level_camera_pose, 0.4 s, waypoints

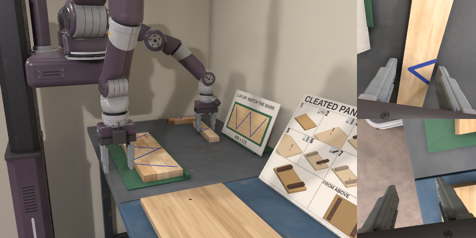R -165 376 830, 0 100 1, 93 0 37, 57. L 119 450 1398, -1 100 0, -97 -1 -25, 58. Base. Camera 477, 0 28 96, 100 0 0
R459594458500600501593500537057 L530613599499600500403499475058 B500500500

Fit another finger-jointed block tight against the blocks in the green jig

L530615599500600500403500475010
